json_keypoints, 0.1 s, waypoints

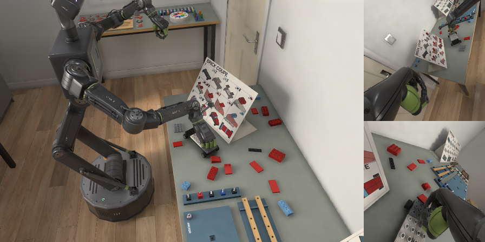R 596 -372 44, 3 -3 -100, 44 -90 4, 0, tips 17 36 106, 19 58 108, 7 44 74, -10 40 66, -22 39 59. L 445 269 325, 0 -1 -100, -77 64 -1, 0, tips 17 -42 106, 20 -51 108, 7 -45 64, -10 -42 57, -21 -42 52. Base. Camera 389 -1266 1061, 7 73 -68, 99 -14 -5
{"right": {"points": [592.3, -368.6, 163.8, 591.1, -363.1, 43.5, 600.0, -381.4, 44.3], "thumb": [17.4, 35.8, 106.3], "index": [18.6, 58.4, 108.1], "middle": [6.5, 43.6, 74.5], "ring": [-9.7, 40.2, 66.0], "little": [-21.6, 38.8, 59.2]}, "left": {"points": [445.1, 269.3, 444.5, 437.8, 275.1, 324.5, 453.1, 262.3, 324.6], "thumb": [17.3, -42.0, 106.4], "index": [19.5, -50.9, 107.6], "middle": [6.8, -44.6, 64.2], "ring": [-9.7, -42.3, 57.0], "little": [-21.5, -41.5, 51.5]}, "base": [0.0, 0.0, 0.000]}

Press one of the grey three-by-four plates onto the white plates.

{"right": {"points": [600.1, -363.2, 162.5, 599.9, -358.8, 42.2, 608.6, -376.8, 43.2], "thumb": [17.6, 36.3, 105.9], "index": [18.5, 57.8, 107.6], "middle": [6.5, 43.6, 74.6], "ring": [-9.8, 40.4, 66.5], "little": [-21.0, 38.8, 59.2]}, "left": {"points": [445.1, 269.9, 444.5, 437.5, 275.6, 324.4, 452.9, 262.8, 324.5], "thumb": [21.2, -62.0, 91.4], "index": [23.3, -33.0, 93.6], "middle": [6.8, -44.6, 64.3], "ring": [-9.8, -42.3, 57.0], "little": [-21.9, -41.5, 51.9]}, "base": [-0.3, 0.4, 0.000]}
